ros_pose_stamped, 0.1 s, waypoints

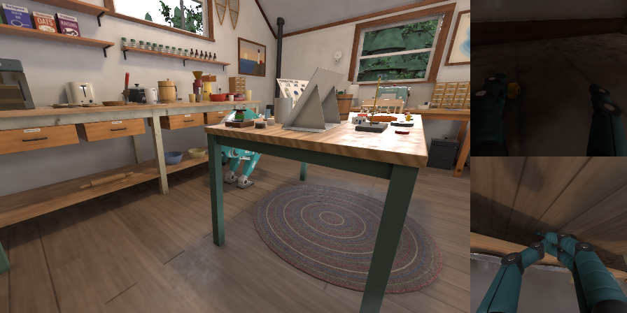R 431 244 247, -27 56 -78, -82 -56 -12, 0, tips 0 -3 144, 12 3 145, -12 2 146. L 261 633 30, 30 90 -31, 94 -33 -5, 126, tips 0 75 146, 12 -74 147, -12 -74 147. Base. Camera -1516 -1336 936, 71 64 -29, 67 -74 -2
right_pose: {position: {x: 0.4309, y: 0.2438, z: 0.2470}, orientation: {x: -0.844, y: 0.423, z: 0.262, w: 0.200}}
right_gripper: {position: 0.0000}
right_thumb: {thumb_x: 0.0000, thumb_y: -0.0034, thumb_z: 0.1440}
right_index: {index_x: 0.0115, index_y: 0.0028, index_z: 0.1454}
right_middle: {middle_x: -0.0115, middle_y: 0.0024, middle_z: 0.1456}
left_pose: {position: {x: 0.2612, y: 0.6332, z: 0.0295}, orientation: {x: -0.668, y: -0.457, z: -0.467, w: 0.356}}
left_gripper: {position: 0.1261}
left_thumb: {thumb_x: 0.0000, thumb_y: 0.0751, thumb_z: 0.1457}
left_index: {index_x: 0.0115, index_y: -0.0739, index_z: 0.1465}
left_middle: {middle_x: -0.0115, middle_y: -0.0743, middle_z: 0.1468}
base: {forward: 0.0000, left: 0.0000, turn_left: 0.000}

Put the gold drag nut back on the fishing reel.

right_pose: {position: {x: 0.4310, y: 0.2437, z: 0.2480}, orientation: {x: -0.845, y: 0.422, z: 0.260, w: 0.199}}
right_thumb: {thumb_x: 0.0000, thumb_y: 0.0063, thumb_z: 0.1392}
right_index: {index_x: 0.0115, index_y: -0.0044, index_z: 0.1423}
right_middle: {middle_x: -0.0115, middle_y: -0.0061, middle_z: 0.1415}
left_pose: {position: {x: 0.2689, y: 0.6320, z: 0.0293}, orientation: {x: -0.666, y: -0.458, z: -0.471, w: 0.353}}
left_thumb: {thumb_x: 0.0000, thumb_y: 0.0745, thumb_z: 0.1460}
left_index: {index_x: 0.0115, index_y: -0.0738, index_z: 0.1466}
left_middle: {middle_x: -0.0115, middle_y: -0.0742, middle_z: 0.1469}
base: {forward: 0.0001, left: 0.0002, turn_left: 0.000}
